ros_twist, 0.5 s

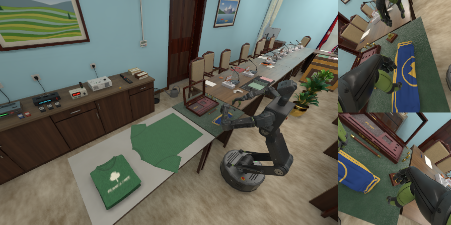R 449 -193 123, 0 0 -100, 100 1 0, 55, tips 15 12 124, 21 82 125, 4 82 125, -13 82 122, -27 85 110. L 460 51 79, 0 -1 -100, -44 90 -1, 44, tips 15 -17 124, 21 -77 125, 4 -76 125, -12 -77 122, -28 -79 109. Base. Camera -81 1468 1147, 58 -53 -62, -66 -75 4

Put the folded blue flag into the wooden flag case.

right_twist: {linear: {x: -0.008, y: -0.058, z: 0.025}, angular: {x: 0.00, y: 0.00, z: 0.00}}
right_gripper: {position: 0.055}
right_thumb: {thumb_x: 0.000, thumb_y: 0.000, thumb_z: 0.000}
right_index: {index_x: 0.000, index_y: 0.000, index_z: 0.000}
right_middle: {middle_x: 0.000, middle_y: 0.000, middle_z: 0.000}
right_ring: {ring_x: 0.000, ring_y: 0.000, ring_z: 0.000}
right_little: {little_x: 0.000, little_y: 0.000, little_z: 0.000}
left_twist: {linear: {x: -0.003, y: -0.050, z: -0.042}, angular: {x: 0.00, y: -0.01, z: -0.64}}
left_gripper: {position: 0.045}
left_thumb: {thumb_x: 0.000, thumb_y: 0.000, thumb_z: 0.000}
left_index: {index_x: 0.000, index_y: 0.000, index_z: 0.000}
left_middle: {middle_x: 0.000, middle_y: 0.000, middle_z: 0.000}
left_ring: {ring_x: 0.000, ring_y: 0.000, ring_z: 0.000}
left_little: {little_x: 0.000, little_y: 0.000, little_z: 0.000}
cmd_vel: {linear: {x: 0.000, y: 0.000}, angular: {z: 0.000}}
